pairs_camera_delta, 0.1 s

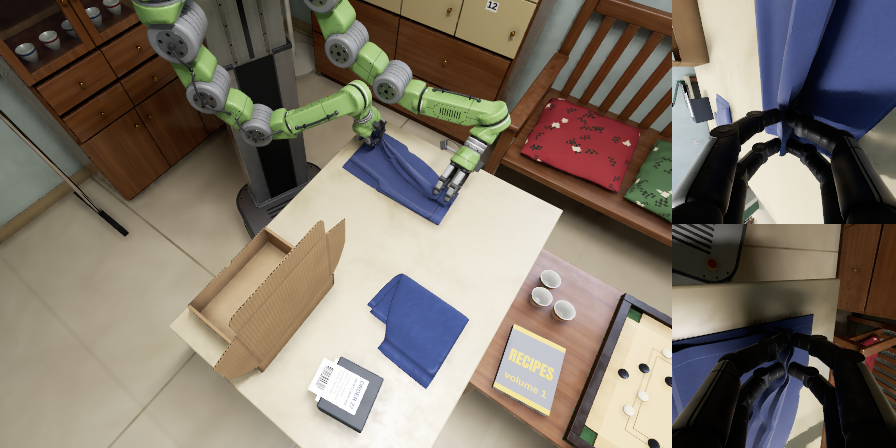R 125 -294 1278, 30 18 94, 56 -83 -2, 1, tips 17 -2 146, 18 15 146, -18 11 147, -18 -7 146. L 322 -89 1154, -47 83 31, 47 -7 88, 0, tips 18 6 146, 18 -10 146, -18 -8 147, -18 9 146. Base. Camera 995, -2 -51 -86

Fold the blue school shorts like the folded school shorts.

R: position x=+4 y=+1 z=+14 rotation rx=+1.1 ry=-0.1 rz=+0.0 grip=-1 thumb thumb_x=+1 thumb_y=+26 thumb_z=-17 index index_x=+0 index_y=-39 index_z=-24 middle middle_x=+0 middle_y=-39 middle_z=-26 ring ring_x=+0 ring_y=+37 ring_z=-26 | L: position x=+1 y=+1 z=+5 rotation rx=-0.4 ry=+0.3 rz=+0.3 grip=+1 thumb thumb_x=+0 thumb_y=-27 thumb_z=-17 index index_x=+0 index_y=+38 index_z=-26 middle middle_x=+0 middle_y=+38 middle_z=-27 ring ring_x=+0 ring_y=-37 ring_z=-25 | base forward=+0 left=+0 turn_left=+0.0
